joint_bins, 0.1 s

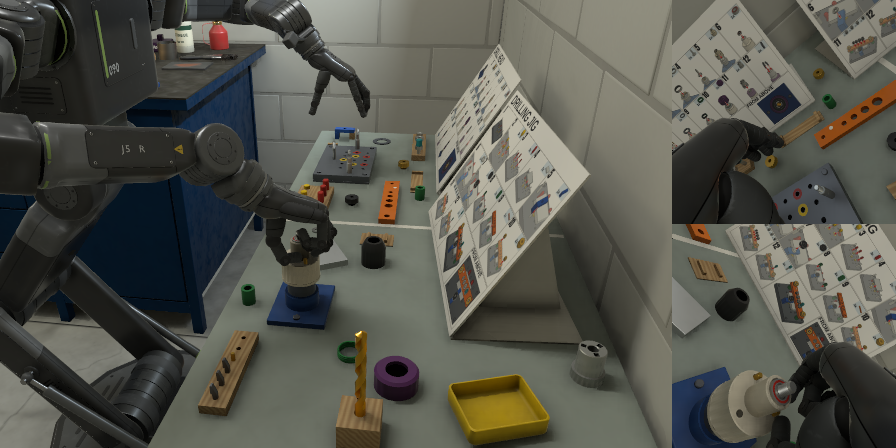R joints 68 72 -88 118 44 -39 30, 452 -274 898, 17 -9 -98, 84 53 10, 5, tips 18 33 106, 18 62 108, 6 43 72, -10 41 61, -21 38 56. L joints 73 70 -78 127 50 -70 62, 429 271 972, 0 0 -100, -100 0 0, 96, tips 15 12 123, 21 -106 124, 4 -106 125, -13 -107 122, -28 -104 102. Torso joints 327. Base. Camera 589 -980 1334, -12 88 -46, 99 13 -1

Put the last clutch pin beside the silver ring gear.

132 134 130 132 136 124 124 12 128 128 128 128 128 128 128 128 129 128 128 128 128 128 128 128 128 128 128 128 128 128 255 128 128 128 128 128 128 128 128 128 128 128 128 128 128 128 128 128 128 128
